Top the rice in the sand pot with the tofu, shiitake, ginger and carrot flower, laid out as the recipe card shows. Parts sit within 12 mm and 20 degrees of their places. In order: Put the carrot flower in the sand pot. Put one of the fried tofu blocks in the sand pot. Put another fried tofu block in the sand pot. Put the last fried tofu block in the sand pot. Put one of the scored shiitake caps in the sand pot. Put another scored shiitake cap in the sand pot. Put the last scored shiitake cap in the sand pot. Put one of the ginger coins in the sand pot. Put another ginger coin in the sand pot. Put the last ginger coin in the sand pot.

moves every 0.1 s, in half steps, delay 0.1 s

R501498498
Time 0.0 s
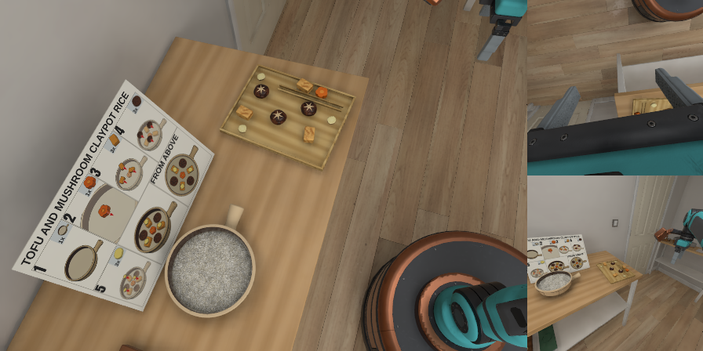C566 R602663396500600499476499403110

R493498490
R479498477501500502500
R459498457
R440498440501498504500
R424498428
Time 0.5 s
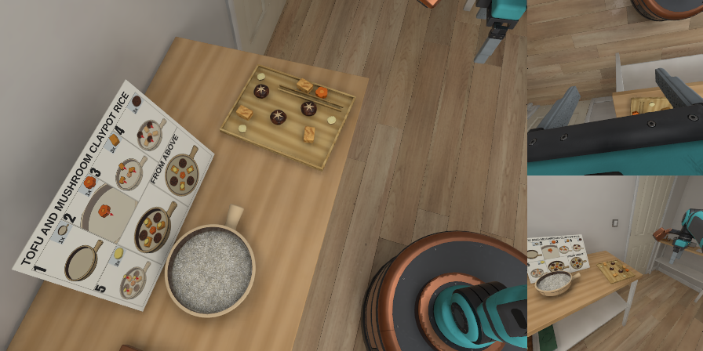C566 R600663394499600499475499403110

R411496419501498504500
R404494415502498506500
R400494409
R399494406502498506500
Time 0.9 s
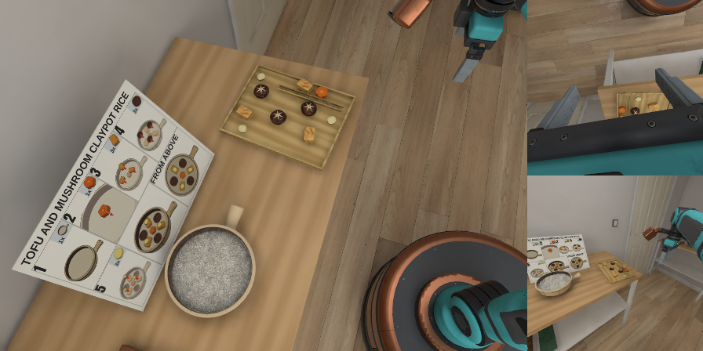C566 R586663382498600500476500403110

R400496401500496506500
R399496399500496506500
R399496399500498506500
R398494402500498506500
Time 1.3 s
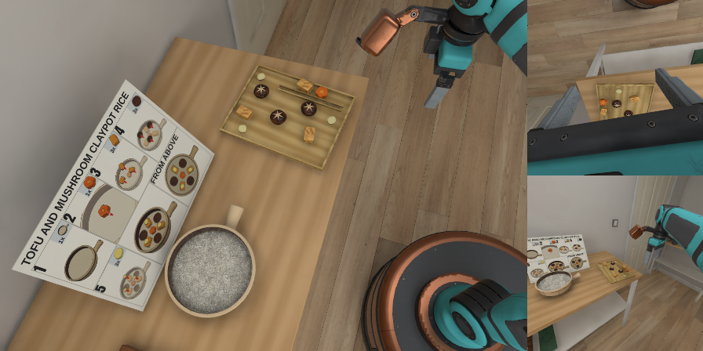C566 R569663367496600501478500402110

R398496402500498506500
R399496406500498506500
R400498408500498508500
R400498408500498508500
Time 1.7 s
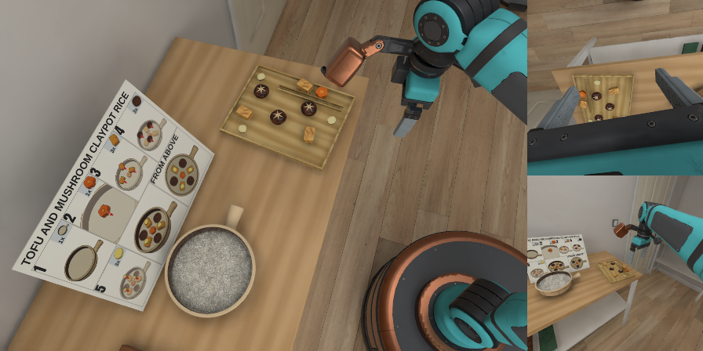C566 R553662352494600501479500402110

R400498408
R399498406500496506500
R398498404500496506500
R398496404
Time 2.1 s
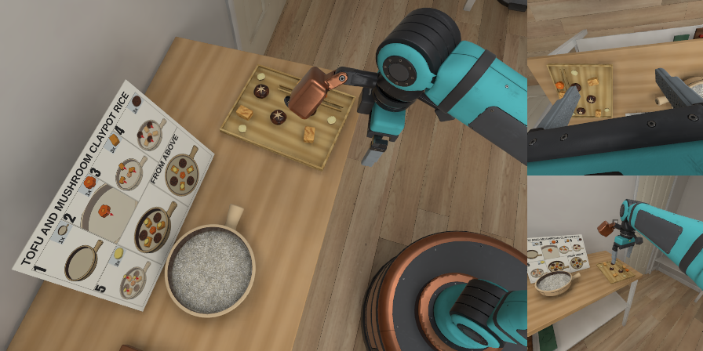C566 R534662335490600502481500402110

R401496405500498506500
R401496405500498506500
R400496403500498506500
R397496400500498506500
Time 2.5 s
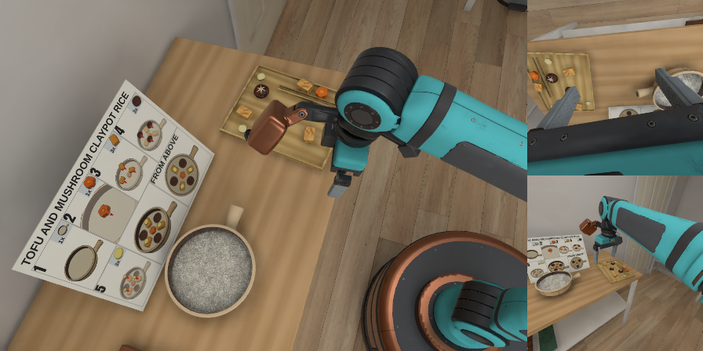C566 R520662322488599502482500402110

R394496403500498506500
R398500408500498506500
R404500417500498506500
R419500427
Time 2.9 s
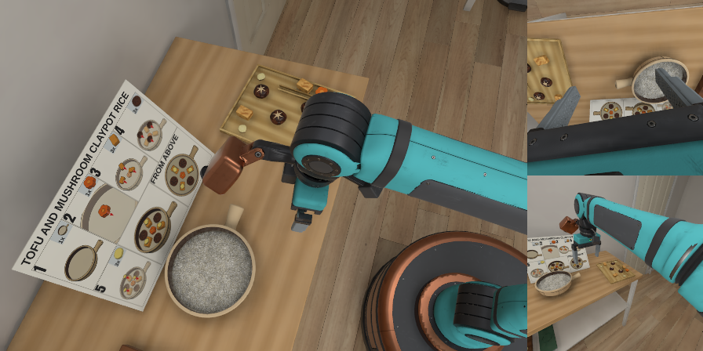C566 R503662307486599503483500401110

R436498441499498504500
R458498460
R477498477
hold
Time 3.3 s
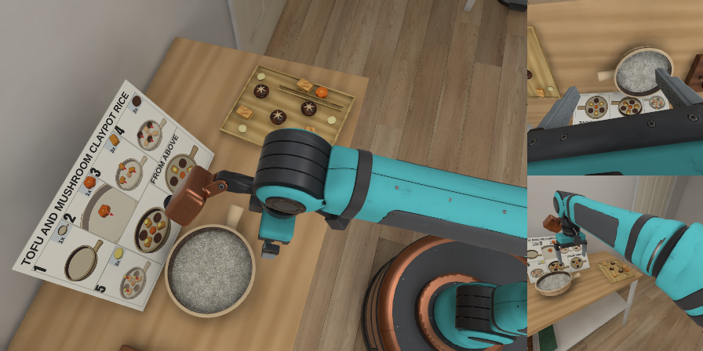C566 R491662296484599503484500401110

hold
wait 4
R504496501
hold
hold
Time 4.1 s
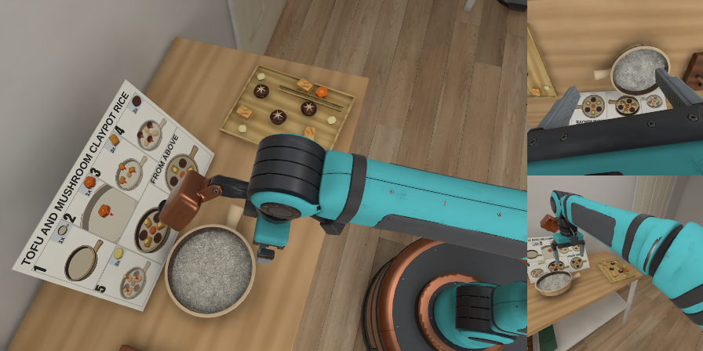C566 R490662296483599502484500401110

hold
R500498500501500502500
R487498506502500506500
R473498514501500512500
R451496526503500520500
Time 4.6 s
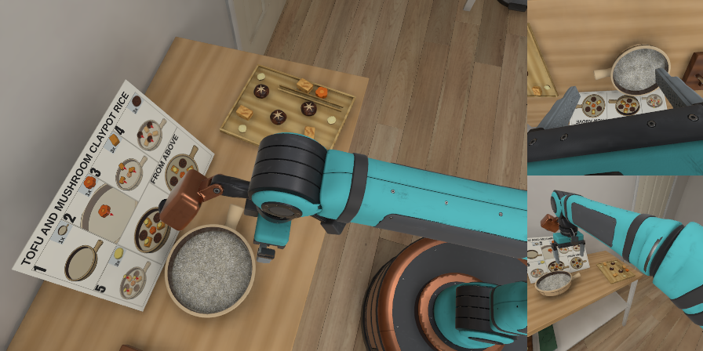C566 R490662296482598503484500401110

R433496535503500526500
R414498543505498532500
R402500550506498536500
R399498553506500538500
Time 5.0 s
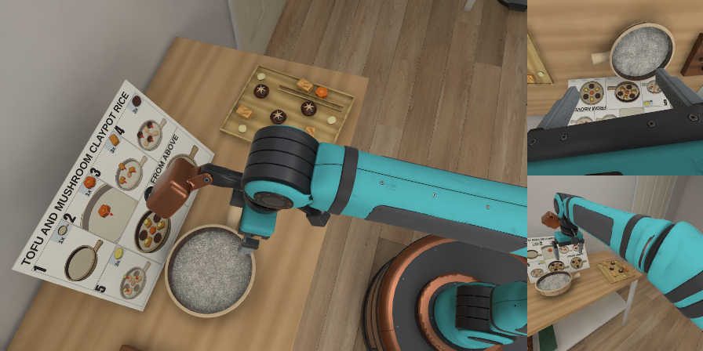C566 R480662301470595504484499401110

R400496553507500540500
R405496547506500538500
R412496543506500536500
R427496535504500530500
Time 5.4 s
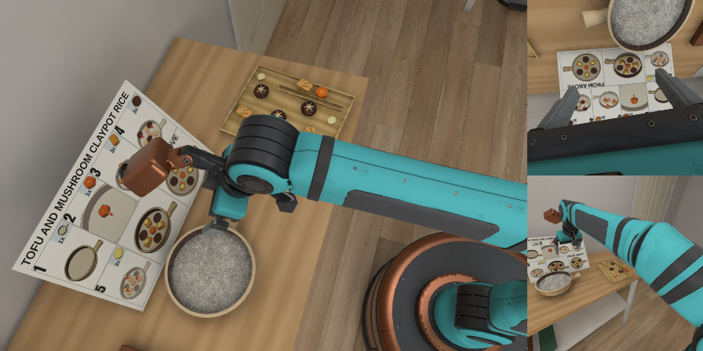C566 R464662309452587507485499401110

R443498526503500524500
R467498515502500516500
R486496508
hold
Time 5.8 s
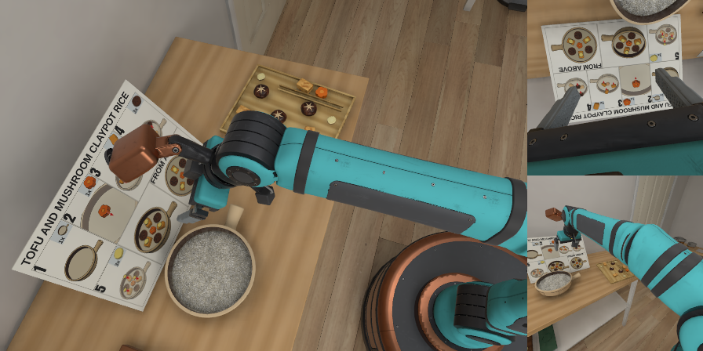C566 R453662314440580508485499401110

hold
hold
R512502513499500498500
R525506528498500494500
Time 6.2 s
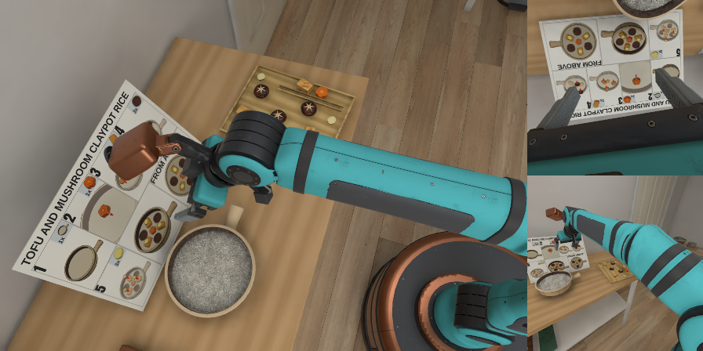C566 R452662315439579509485499401110

R541510549499502488500
R551514563498502484500
R563518578497504482500
R573520590497502480500
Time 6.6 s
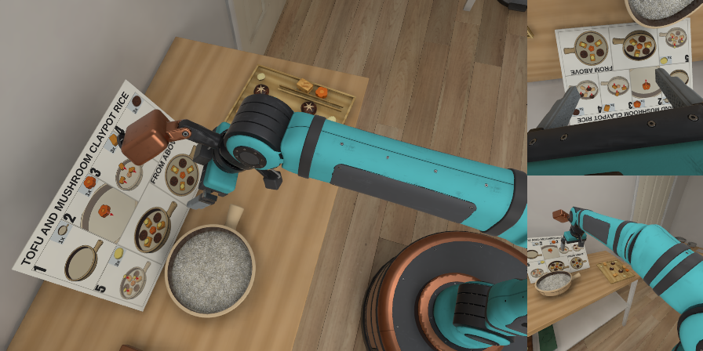C566 R460664324445583508484499401110

R579522598496504478500
R582524600496502476500
R582526602496504476500
R582524602496504476500
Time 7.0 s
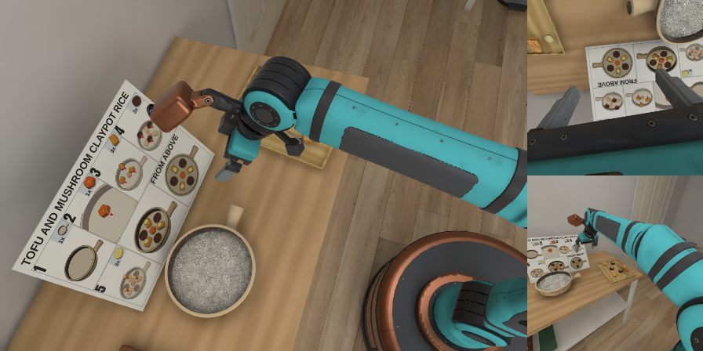C566 R471668338454589507483498402110

R582524602498504478500
R582522602498504478500
R580522602497502476500
R579522605496502476500
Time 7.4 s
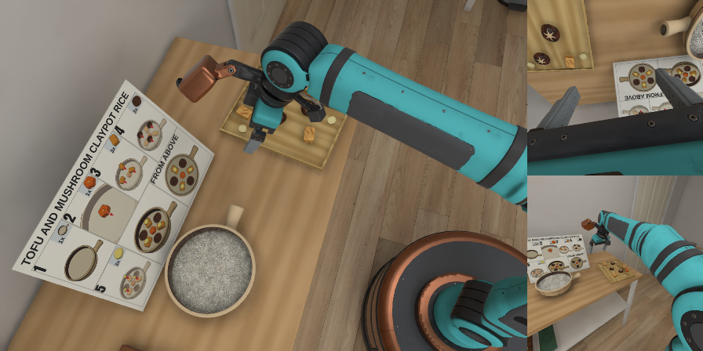C566 R484672354465593506480498402110

R577522605496502476500
R575522606496504476500
R576522603497504476500
R576522601497504476500
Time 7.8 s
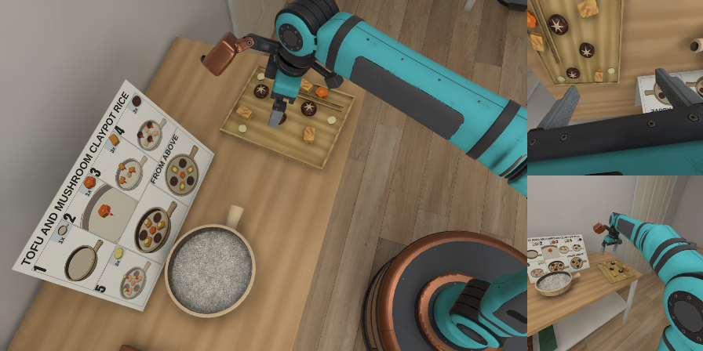C566 R496676371477597503479498402110

R578522601497504476500
R579520598498504478500
R574518594498502478500
R567514585497502480500
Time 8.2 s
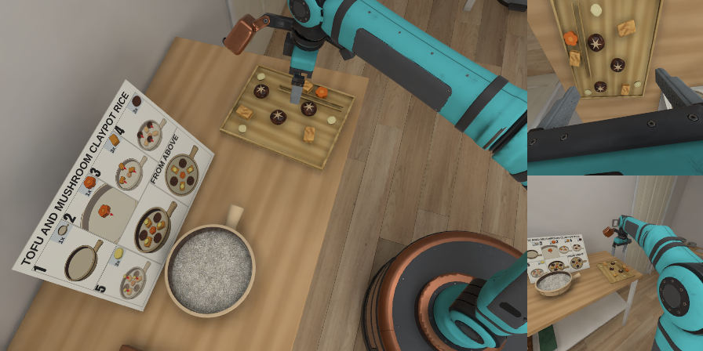C566 R509680388489599501477499403110

R555510570497502482500
R544510554498502486500
R530506533
hold
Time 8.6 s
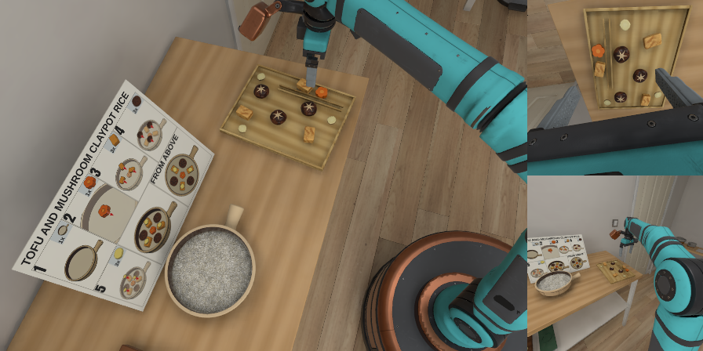C566 R517682399498600499476499403110

hold
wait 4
R501496496
hold
hold
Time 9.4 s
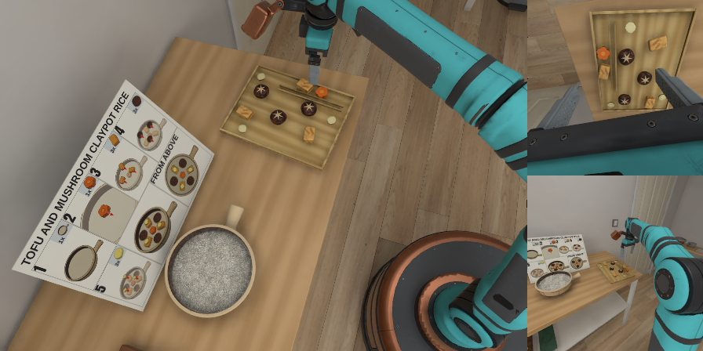C566 R518682400500600499476499403110

R499500496500506500460
R499504498500514500460
R500510500500524500460
R500514500500532500460
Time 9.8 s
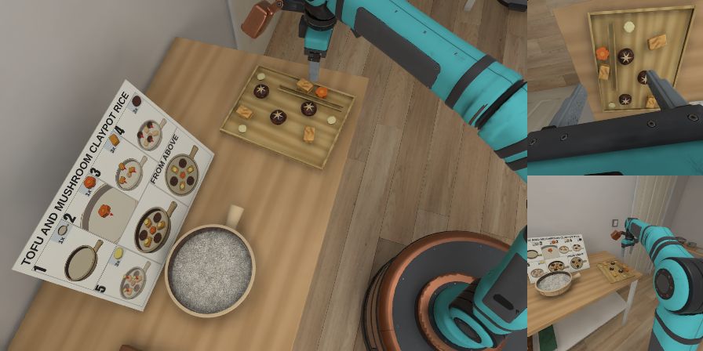C566 R518683400500600499472499404076

R502518501500538500470
R502520501500542500500
R503520503500546500500
R505520503500546500500
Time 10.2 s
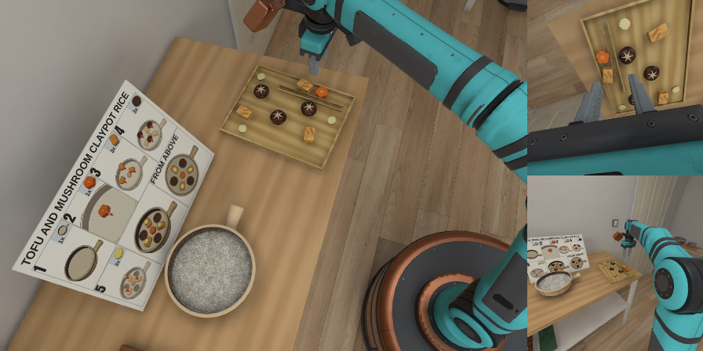C566 R518686401500600499452499412039

R505522503500546500500
R507522504502546499500
R507522504502546499500
R507522502502548499500
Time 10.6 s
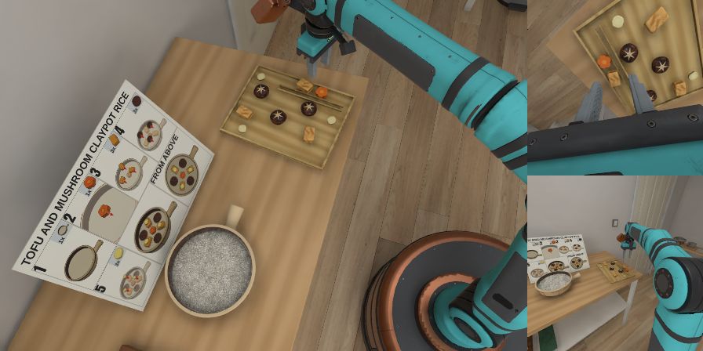C566 R519690402500600499431499428039

R507522502500546500500
R506522500500546500500
R505522503500546500500
R503522503500546500500
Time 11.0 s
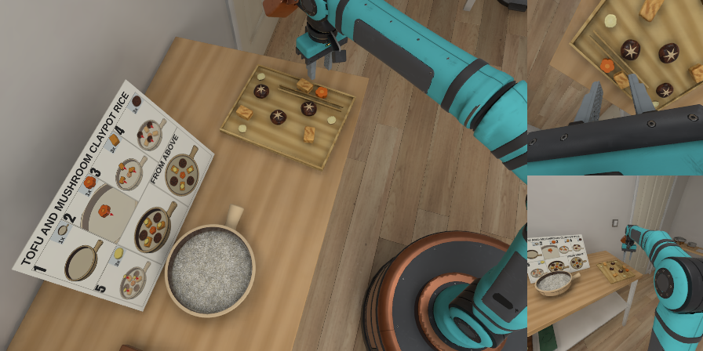C566 R520694403500600499414499449039

R503522503500548500500
R505522503500546500500
R505522503500546500500
R503524503502546499500
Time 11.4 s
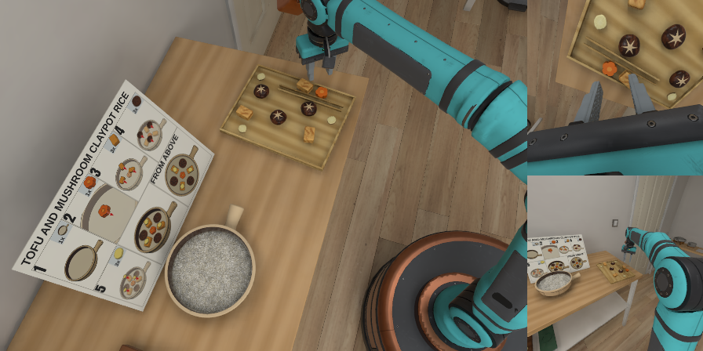C566 R521698404499600499404499473039

R501524504502546499500
R501524502502548499500
R502524501500546500500
R504524501500546500500
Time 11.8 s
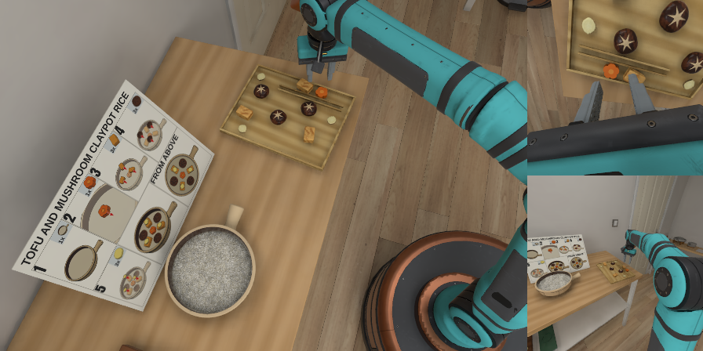C566 R521703404499600500400499499039

R505522503500546500500
R505520503500546500500
R505520505500546500500
R508520506500546500500
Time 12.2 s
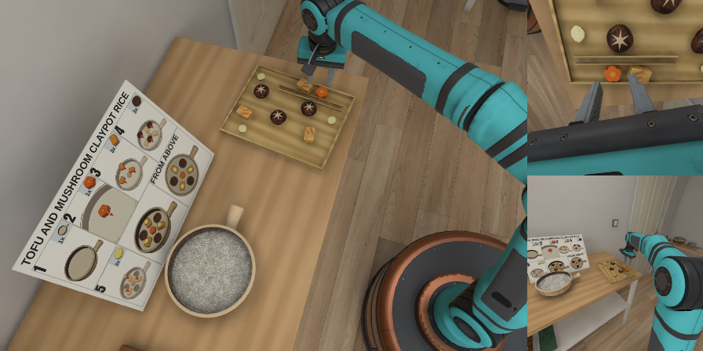C566 R521707405499600500403499525039

R505518505500544500500
R505516505500540500500
R503514503500534500500
R505514503500526500500
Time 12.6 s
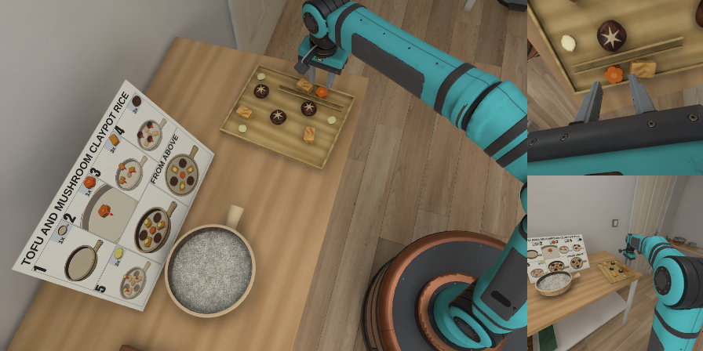C566 R522710406499600500412499548039

R504508501500516500500
hold
R501498498
hold
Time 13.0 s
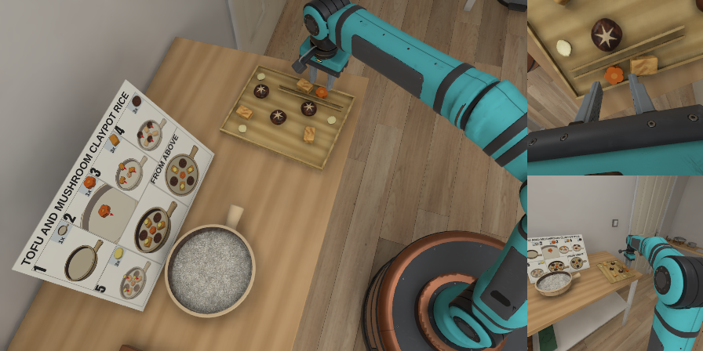C566 R523712407499600500417499556039

hold
R501500498502502499500
R504504499
R504508499
R504510499500502500500
R504512499500502500500
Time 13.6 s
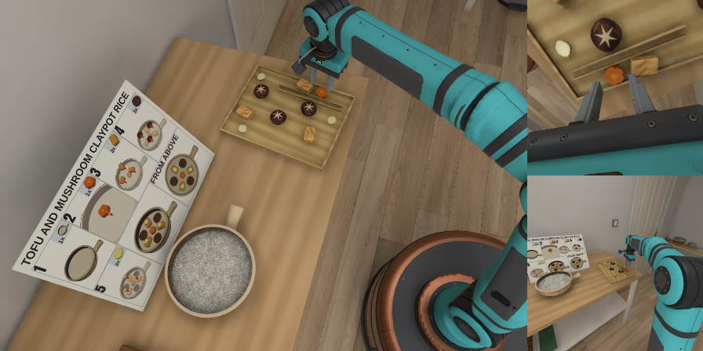C566 R523713407499600500418499557039

R504512501500504500500
R506512500
R504510499
R503512497
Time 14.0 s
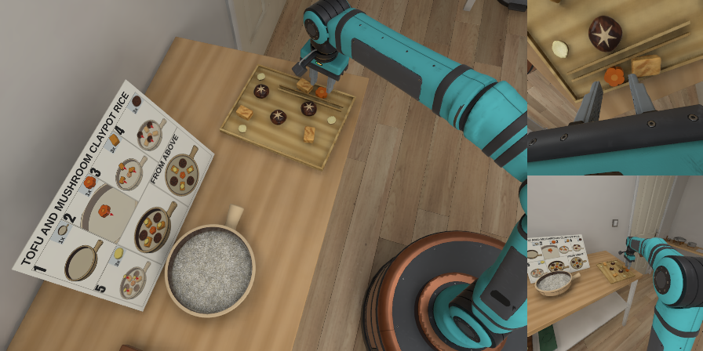C566 R523715407500600500418499558039

R503512497502500499500
R503512497
R503512497
R501512498
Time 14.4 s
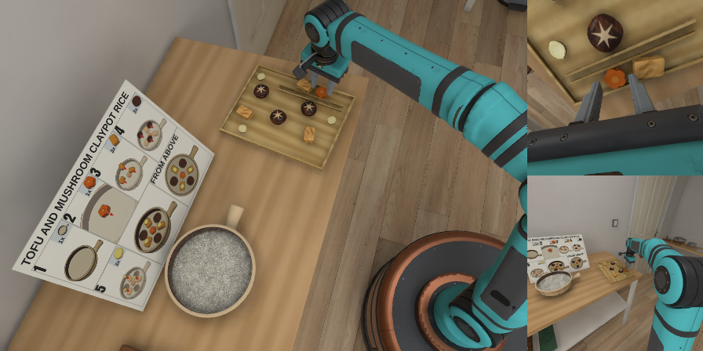C566 R524717407500600501419499558039

R501512498
R501512498
R501512498
R501512498
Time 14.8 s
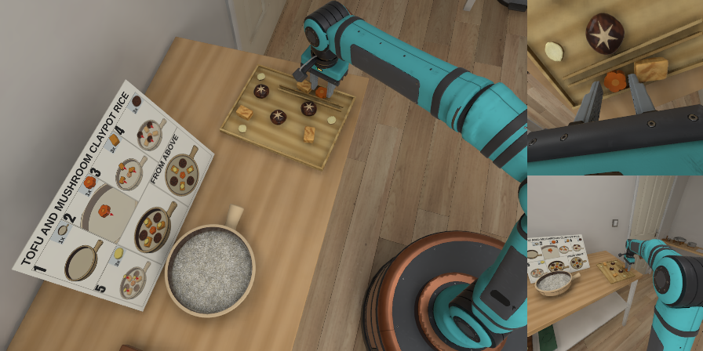C566 R524720407500600501419499558039

R502512499
R502508499
hold
R501500498
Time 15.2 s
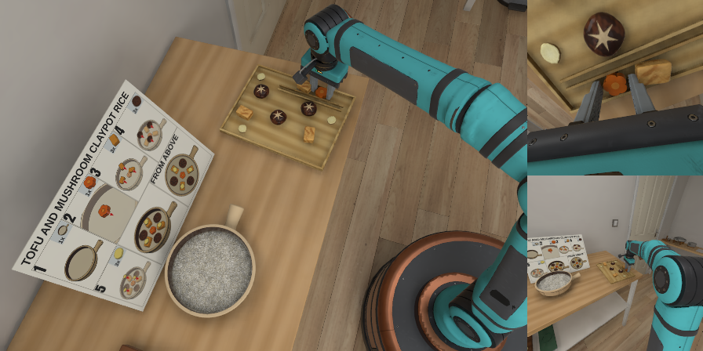C566 R524722407500600501419499558039

hold
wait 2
R501496498500500500497
hold
R501496498500500500497
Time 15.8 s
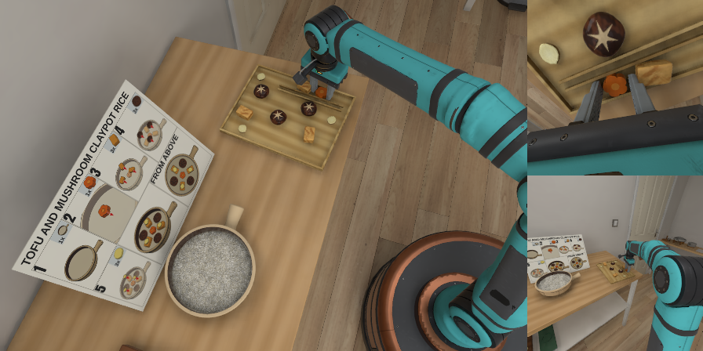C566 R524723407500600501419499558036

hold
R501498498500500500497
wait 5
R501484498
R501468496
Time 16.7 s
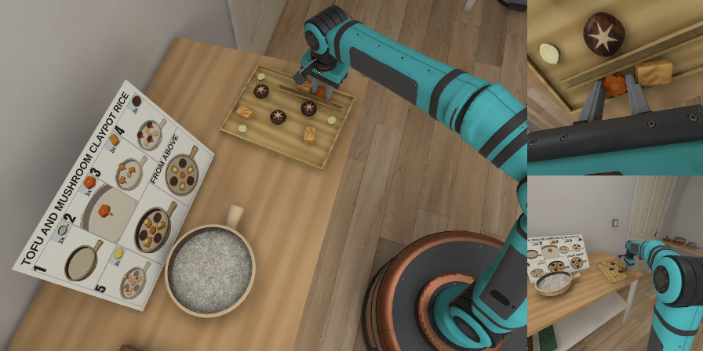C566 R524723407500600501419500558031

R501448496
R501432498
R499414496
R495400491
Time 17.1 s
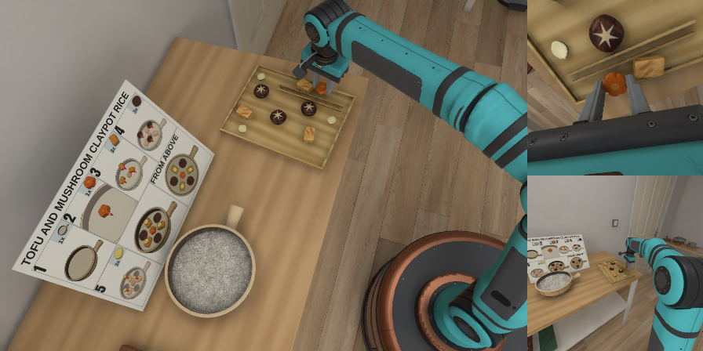C566 R524715407500600501419500558031

R482398464500498500500
R469406434500494500500
R453430405500488500500
R443454391501486502500
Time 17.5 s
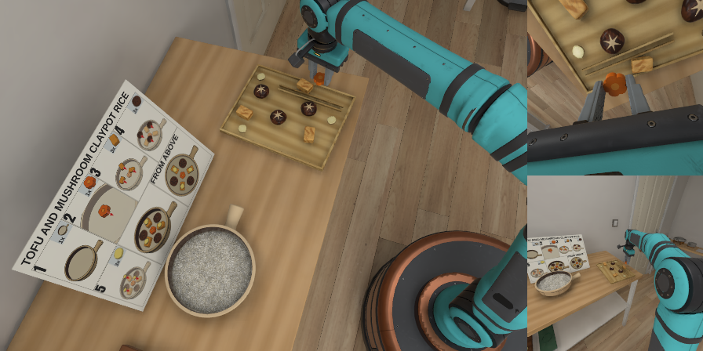C566 R520700401500600501418499557031

R439476384500484500500
R440486380498484501500
R439490376498484501500
R436492375499484502500
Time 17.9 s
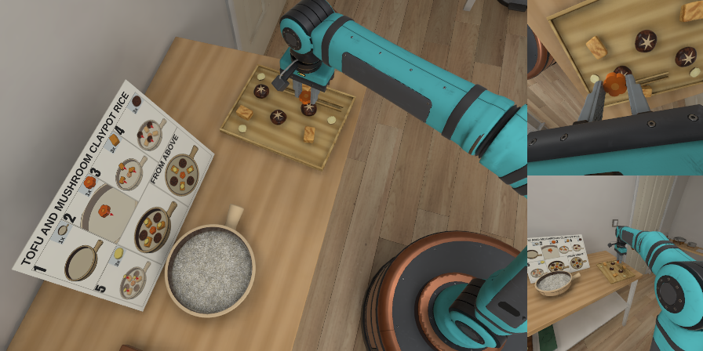C566 R510695383500600501413499549031

R438492374501484502500
R440490375501484502500
R440492375498484501500
R438492374498484501500
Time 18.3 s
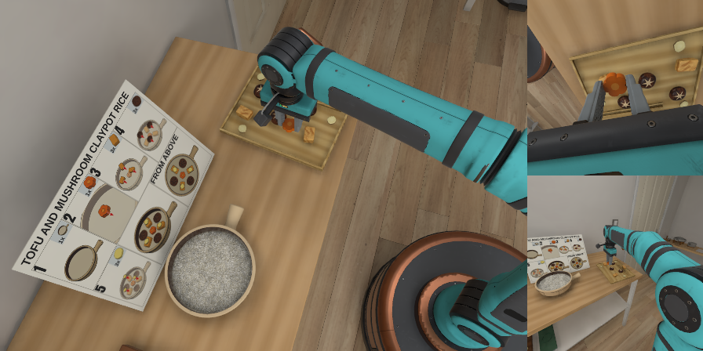C566 R500694363500600502409499541031

R436490375498484501500
R437490376498486501500
R437488376498486501500
R437490376498484501500
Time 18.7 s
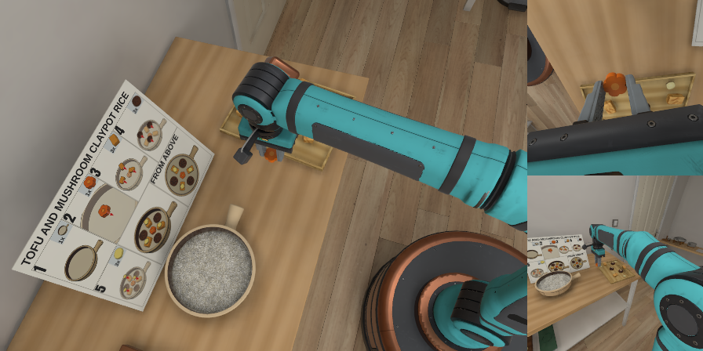C566 R489693343500600501406499533031

R437488376498484501500
R437488376499484502500
R437488378499484502500
R437490376499484502500
